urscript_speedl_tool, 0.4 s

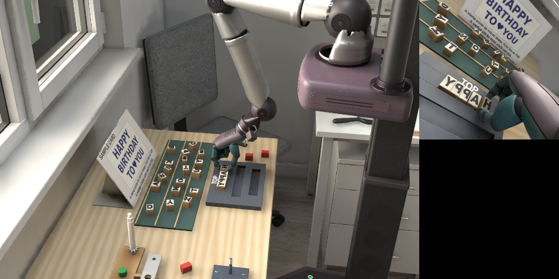R 48 954 1432, 0 100 0, -99 0 15, 11, tips 16 29 124, 16 65 125, 6 45 63, -10 43 56, -22 41 51. Base. Camera 986, 0 51 86, 100 0 0

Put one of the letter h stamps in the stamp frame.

speedl(in_tool([0.014, 0.001, 0.015, 0.00, 0.00, 0.00]), a=5)
rq_move(255)
set_thumb([0.000, 0.000, 0.000])
set_index([0.000, 0.000, 0.000])
set_middle([0.000, 0.000, 0.000])
set_ring([0.000, 0.000, 0.000])
set_little([0.000, 0.000, 0.000])
set_base([0.000, 0.000, 0.000])
